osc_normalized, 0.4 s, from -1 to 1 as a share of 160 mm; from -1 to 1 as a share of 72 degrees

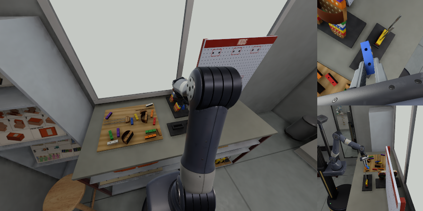R 521 -151 262, 14 -32 -94, -66 -74 16, 19. Base. Head -12 43. Camera 22 136 781, 72 -15 -68, -20 -98 0

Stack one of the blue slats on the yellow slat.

[-0.002, -0.450, 0.243, -0.133, -0.161, -0.447, 0.83, 0.000, 0.000, 0.000, 0.000, 0.000]
